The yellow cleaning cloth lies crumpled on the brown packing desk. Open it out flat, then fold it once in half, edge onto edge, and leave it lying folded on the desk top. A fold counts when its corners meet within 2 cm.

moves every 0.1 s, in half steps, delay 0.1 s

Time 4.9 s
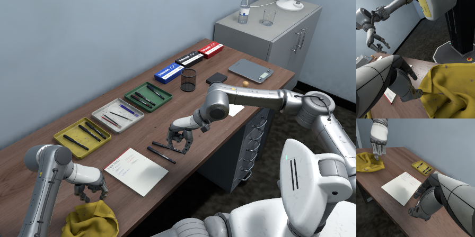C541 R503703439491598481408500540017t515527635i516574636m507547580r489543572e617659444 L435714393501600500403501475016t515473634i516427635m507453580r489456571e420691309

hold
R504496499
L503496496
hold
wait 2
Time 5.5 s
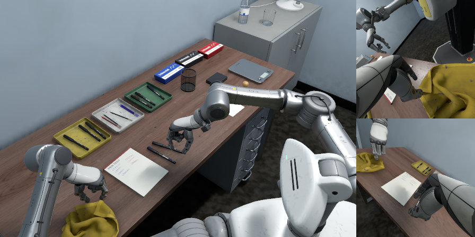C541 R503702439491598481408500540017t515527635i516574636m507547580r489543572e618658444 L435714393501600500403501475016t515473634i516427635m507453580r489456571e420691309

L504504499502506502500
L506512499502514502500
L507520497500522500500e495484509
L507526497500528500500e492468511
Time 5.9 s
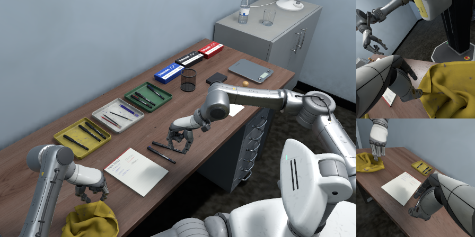C541 R503702439491598481408500540017t515527635i516574636m507547580r489543572e618658444 L436716393500600500402500482016t515473634i516427635m507453580r489456571e420691310

L509528495500530500500e494476513
L509528495500530500500e495490521
L507528497500528500500e495496521
L507528497500524500500e494482513
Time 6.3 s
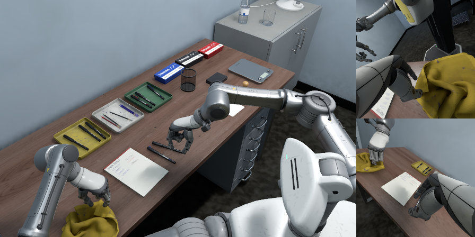C541 R503702439491598481408500540017t515527635i516574636m507547580r489543572e618658444 L437722392500600500400500503016t515473634i516427635m507453580r489456571e419687312

L505528497500516500500e495476505
L505526497e497482504
L502520498e499496504
L502512498e500500502
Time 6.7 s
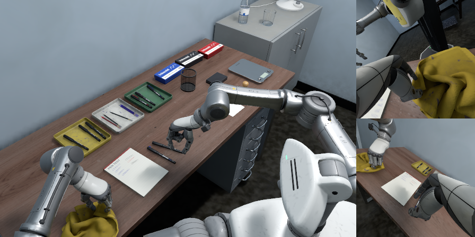C541 R503702439491598481408500540017t515527635i516574636m507547580r489543572e618658444 L437728392501600500401501513016t515473634i516427635m507453580r489456571e418684314

L500506498
hold
L502498498i500499500
hold
Lt500498500i500501500
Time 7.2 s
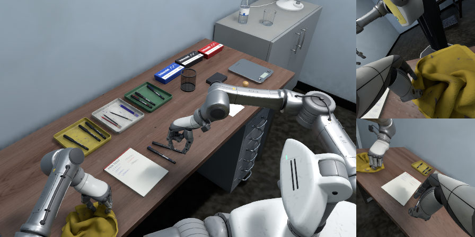C541 R503702439491598481408500540017t515527635i516574636m507547580r489543572e618658444 L437730392500600500401501513017t515473634i516427635m507453580r489456571e418684314

Lt501495500i500504500
L502496498
Lt501496500i500504500
L500500498t500496500i500504500
Li500504500
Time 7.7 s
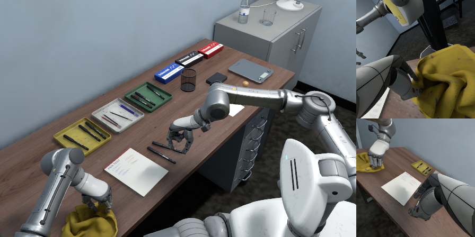C541 R503702439491598481408500540017t515527635i516574636m507547580r489543572e618658444 L437730392500600500401500513010t516467634i516430635m507453580r489456571e418684314

Lt501496500i501505500
Lt501496500i501505500
L502498498t501496500i501505500
Lt500496500i500505500
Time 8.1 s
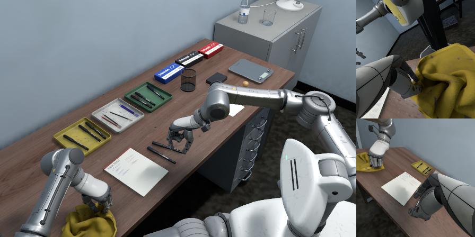C541 R503702439491598481408500540017t515527635i516574636m507547580r489543572e618658444 L437730392501600500401501513003t516463634i517435636m507453580r489456571e418684314

Lt500496500i500506500
Lt501496500i501506500
Lt501495500i501507499
Lt501495500i501508499
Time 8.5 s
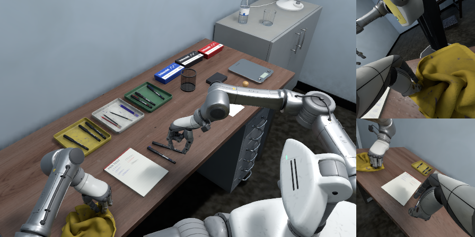C541 R503702439491598481408500540017t515527635i516574636m507547580r489543572e618658444 L437730392501600500401501513000t517460635i517439637m507453580r489456571e418684314

Lt501494499i501508498
Lt501493499i500503499
L502498498t502482493i503519493m500500498r500500499
L506488501t504467484i507534483m500500496r500500497
L514478504t506456474i510546472
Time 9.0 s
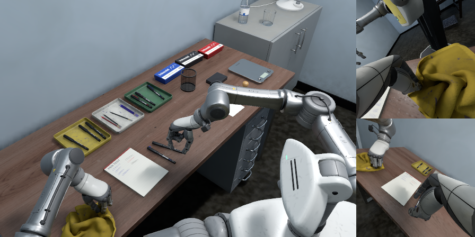C541 R503702439491598481408500540017t515527635i516574636m507547580r489543572e618658444 L437730392500600500401501513000t517458635i517440637m507453580r489456571e418684314

L521460507t506456475m500500497r500500497
L527448510t506456475m500500497r500500497
L525454510t506456475m500500497r500500497
L519470507t506457475m500500497r500499497
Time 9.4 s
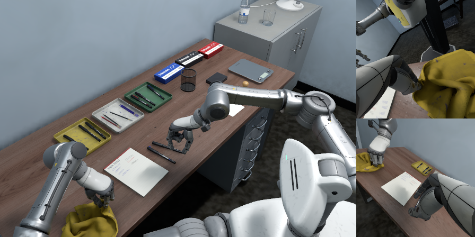C541 R503702439491598481408500540017t515527635i516574636m507547580r489543572e618658444 L441723394500600500401500513000t517457635i517441636m507453575r489456567e417681316

L510484502t506457475m500500497r500499497
Lt506457475m500500497r500499497
Lt506457475m500500497r500499497
Lt506457475m500500497
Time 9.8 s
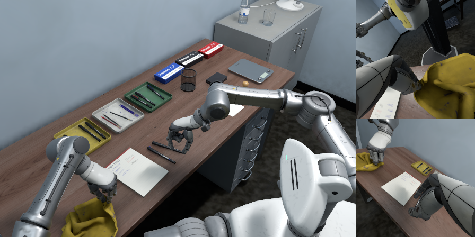C541 R503702439491598481408500540017t515527635i516574636m507547580r489543572e618658444 L443719395500600500401500513000t517457635i517441636m507453571r489455563e417679317

Lt506457475m500499498r500499498
L504498501500496500500t506457475m500499498r500499499
L508498503500490500500t506457475m500499499
L514500504500480500500t506457475
